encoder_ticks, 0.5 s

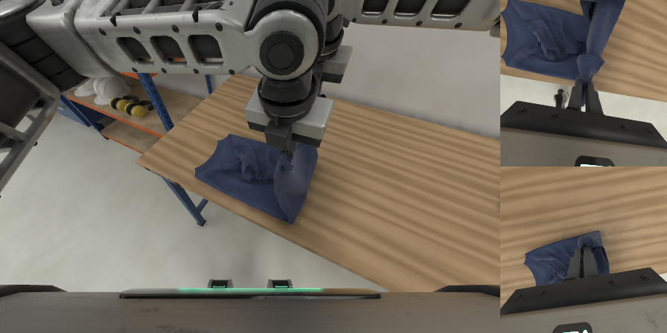R joints 107 30 -103 91 89 -89 -94, 513 -159 1059, 20 -20 -96, -46 -89 9, 4. L joints 95 9 -83 113 84 -88 78, 335 -72 1063, 20 -19 -96, -45 -89 9, 8. Torso joints 451. Base. Head 0 54. Camera 113 0 1314, 58 0 -81, 0 -100 0
3264,2390,873,3087,3058,1032,982,4,3127,2154,1109,3335,2999,1052,2934,8,451,0,0,2048,2048,2667

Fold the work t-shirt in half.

3207,2190,836,2887,3037,1036,976,0,3040,2348,1096,3413,2944,1141,2825,6,451,0,0,2048,2049,2667
